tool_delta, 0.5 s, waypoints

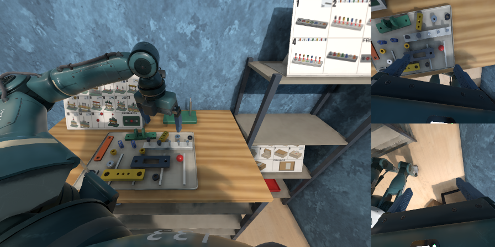R 460 336 -63, 0 100 0, 99 0 -10, 110. L -78 280 358, 6 98 16, 93 0 -38, 110. Base. Head 32 38. Camera 1317, 0 62 79, 100 0 0

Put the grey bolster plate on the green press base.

R500500500 L500500500 B502503591
